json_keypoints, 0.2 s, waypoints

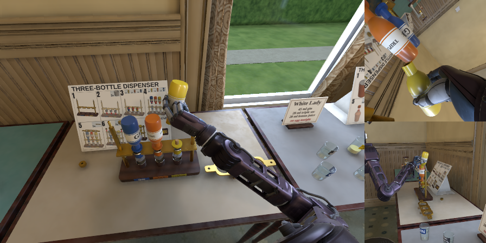R 488 -169 329, 96 -18 24, 10 95 30, 43, tips 16 18 107, 20 74 108, 1 74 110, -8 33 55, -18 33 50. Base. Head -23 43. Camera 127 -35 616, 67 -28 -68, -39 -92 0
{"arm": {"points": [372.8, -147.9, 300.9, 484.3, -199.2, 319.8, 490.7, -138.9, 338.6], "thumb": [15.8, 18.0, 107.4], "index": [19.9, 74.3, 107.7], "middle": [0.6, 73.9, 110.4], "ring": [-7.9, 33.4, 55.3], "little": [-17.8, 32.8, 49.9]}, "base": [0.0, 0.0, 0.000], "head": [-0.398, 0.752]}

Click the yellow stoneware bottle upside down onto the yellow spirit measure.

{"arm": {"points": [367.0, -153.5, 237.3, 476.7, -190.7, 277.0, 480.9, -142.2, 280.8], "thumb": [16.8, 50.8, 98.4], "index": [19.5, 57.6, 107.9], "middle": [0.9, 60.2, 109.1], "ring": [-8.0, 33.6, 55.3], "little": [-17.8, 32.8, 50.4]}, "base": [0.0, 0.1, 0.000]}
